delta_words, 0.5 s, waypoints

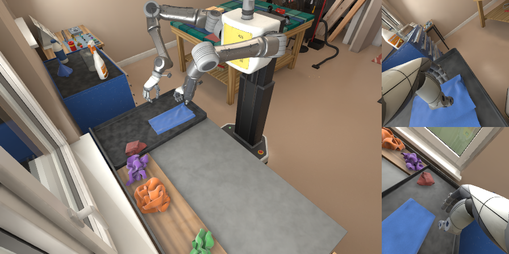R -301 878 1128, 0 100 0, -81 0 -59, 30, tips 15 28 134, 25 74 135, 7 74 135, -11 74 132. L -116 957 1185, 0 100 0, 68 0 -73, 45, tips 14 -20 134, 25 -82 135, 7 -82 135, -11 -83 131. Base. Camera 1061, -5 72 70, 100 7 0

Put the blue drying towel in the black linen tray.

R right 0 open 1t500499501i500499500m500500500 L left 11 down 32 away 40 cw 5 open 27t498514500i500487500m500487500r500487500 B500500500
